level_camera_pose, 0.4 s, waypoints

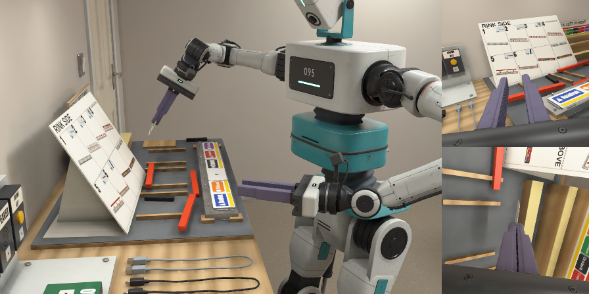R -212 369 1574, -53 85 -4, -84 -53 -7, 0. L 50 402 1045, -94 0 33, 33 0 94, 24. Base. Camera 531, 0 28 96, 100 1 0
R447592644447585496416447493000 L512600511406500533533500594024 B500500500

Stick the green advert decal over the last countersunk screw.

R473601619456590496411456492000
